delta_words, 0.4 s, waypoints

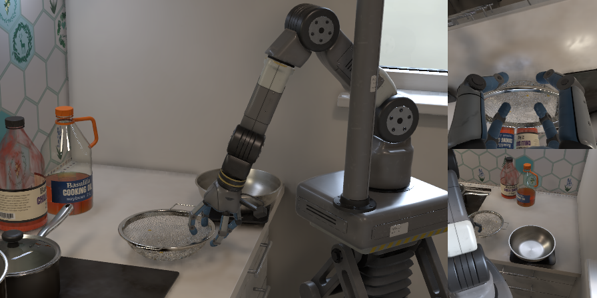R -16 666 1507, -32 94 15, -90 -25 -35, 56, tips 0 -35 123, 34 0 123, 0 35 123, -35 0 123. Camera 1587, 1 30 95, 100 -2 0

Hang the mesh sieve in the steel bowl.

R left 8 down 22 away 4 cw 1 open 1t500500500i501500499m500500500r499500500
